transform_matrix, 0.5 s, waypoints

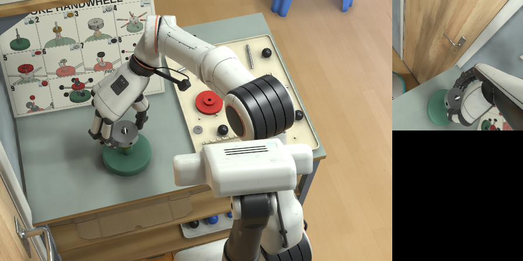R 495 226 1020, 0 0 -100, -32 95 0, 59, tips 21 22 177, 34 102 178, 9 103 178, -14 61 79, -31 59 72. Base. Camera -352 344 2333, 51 -19 -84, -30 -95 3
matrix: -0.947 -0.322 -0.004 0.495 -0.322 0.947 -0.004 0.226 0.005 -0.002 -1.000 1.020; gripper: 0.059; thumb: 0.021 0.022 0.177; index: 0.034 0.102 0.178; middle: 0.009 0.103 0.178; ring: -0.014 0.061 0.079; little: -0.031 0.059 0.072
base: 0.000 0.000 0.000

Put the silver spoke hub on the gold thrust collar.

matrix: -0.947 -0.322 -0.001 0.495 -0.322 0.947 -0.002 0.225 0.002 -0.002 -1.000 1.014; gripper: 0.044; thumb: 0.022 0.052 0.171; index: 0.032 0.088 0.175; middle: 0.009 0.088 0.174; ring: -0.014 0.062 0.079; little: -0.030 0.059 0.073
